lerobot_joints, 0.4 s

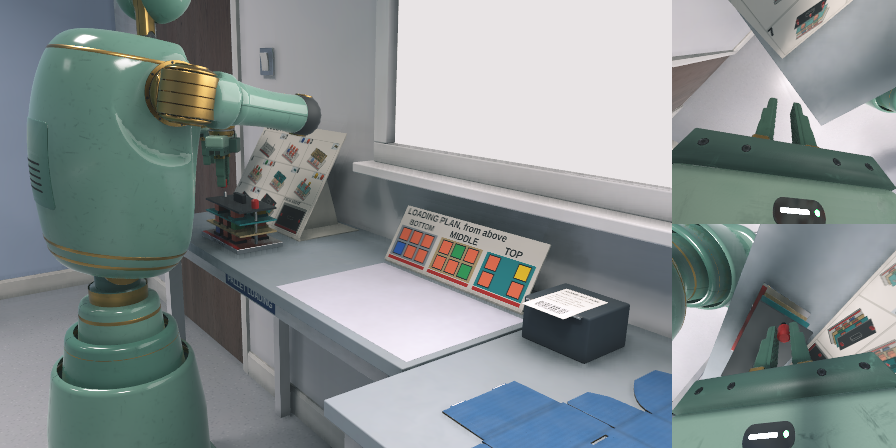R joints 91 -11 -88 98 120 -118 12, 321 130 142, 0 0 -100, 70 72 0, 17. L joints 96 84 -88 121 121 -105 20, 402 401 156, 1 0 -100, -77 -64 -1, 20. Torso joints 254. Base. Camera -352 -1349 441, 55 79 -25, 82 -57 0
{"right_j1.pos": 90.6, "right_j2.pos": -11.4, "right_j3.pos": -88.0, "right_j4.pos": 97.7, "right_j5.pos": 119.8, "right_j6.pos": -117.5, "right_j7.pos": 12.3, "right_grip.pos": 15, "left_j1.pos": 95.8, "left_j2.pos": 84.1, "left_j3.pos": -87.7, "left_j4.pos": 120.6, "left_j5.pos": 120.8, "left_j6.pos": -105.2, "left_j7.pos": 19.8, "left_grip.pos": 18, "t1.pos": 254.5, "forward.pos": 0.0, "left.pos": 0.0, "turn_left.pos": 0.0}

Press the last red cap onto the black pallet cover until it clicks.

{"right_j1.pos": 88.3, "right_j2.pos": -10.5, "right_j3.pos": -89.1, "right_j4.pos": 97.7, "right_j5.pos": 117.0, "right_j6.pos": -116.6, "right_j7.pos": 11.0, "right_grip.pos": 6, "left_j1.pos": 95.8, "left_j2.pos": 84.0, "left_j3.pos": -87.7, "left_j4.pos": 120.6, "left_j5.pos": 120.8, "left_j6.pos": -105.2, "left_j7.pos": 19.8, "left_grip.pos": 18, "t1.pos": 254.4, "forward.pos": 0.1, "left.pos": 0.0, "turn_left.pos": 0.0}
